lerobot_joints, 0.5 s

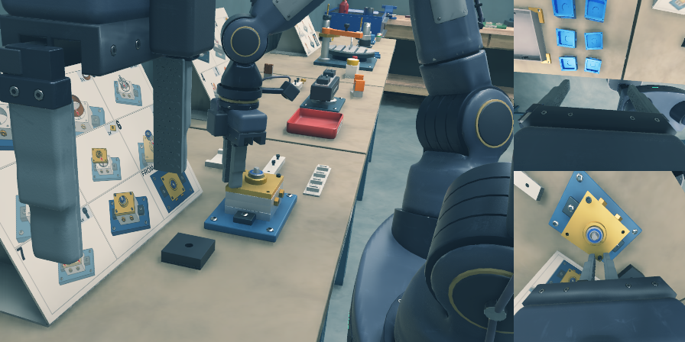R joints -35 27 -25 114 -11 45 157, 402 -134 77, 2 2 -100, -70 72 0, 15. L joints -9 -11 -19 97 -23 90 -11, 303 385 283, 0 0 -100, 0 -100 0, 110. Torso joints 530. Base. Camera 166 625 402, 23 -90 -36, -96 -27 7
{"right_j1.pos": -35.4, "right_j2.pos": 27.0, "right_j3.pos": -24.6, "right_j4.pos": 113.7, "right_j5.pos": -11.2, "right_j6.pos": 45.1, "right_j7.pos": 156.6, "right_grip.pos": 14, "left_j1.pos": -8.7, "left_j2.pos": -11.1, "left_j3.pos": -19.5, "left_j4.pos": 97.0, "left_j5.pos": -23.4, "left_j6.pos": 89.6, "left_j7.pos": -11.2, "left_grip.pos": 100, "t1.pos": 530.0, "forward.pos": 0.0, "left.pos": 0.0, "turn_left.pos": 0.0}

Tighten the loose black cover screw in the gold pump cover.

{"right_j1.pos": -26.1, "right_j2.pos": 25.8, "right_j3.pos": -13.4, "right_j4.pos": 112.6, "right_j5.pos": -16.7, "right_j6.pos": 47.9, "right_j7.pos": 114.9, "right_grip.pos": 14, "left_j1.pos": -8.7, "left_j2.pos": -11.1, "left_j3.pos": -19.5, "left_j4.pos": 97.0, "left_j5.pos": -23.4, "left_j6.pos": 89.6, "left_j7.pos": -11.2, "left_grip.pos": 100, "t1.pos": 530.0, "forward.pos": 0.2, "left.pos": 0.2, "turn_left.pos": 0.0}
